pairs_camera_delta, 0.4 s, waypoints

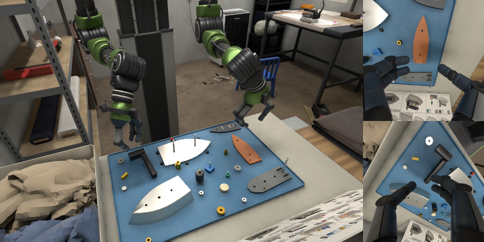R -164 68 700, 4 81 59, 36 -56 75, 29, tips 0 -23 145, 12 23 147, -12 23 147. L 252 5 786, 4 81 59, 94 -23 26, 51, tips 0 35 132, 12 -33 133, -12 -33 133. Base. Camera 1419, -4 -81 -59

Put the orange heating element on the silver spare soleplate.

R: position x=+0 y=+0 z=+0 rotation rx=-0.1 ry=+0.0 rz=+0.0 grip=+1 thumb thumb_x=+0 thumb_y=+0 thumb_z=+0 index index_x=+0 index_y=+0 index_z=-1 middle middle_x=+0 middle_y=+0 middle_z=-1 | L: position x=-5 y=+107 z=+72 rotation rx=+0.2 ry=+0.4 rz=+0.3 grip=+1 thumb thumb_x=+0 thumb_y=+0 thumb_z=+0 index index_x=+0 index_y=-1 index_z=+1 middle middle_x=+0 middle_y=-1 middle_z=+1 | base forward=+0 left=+0 turn_left=+0.0
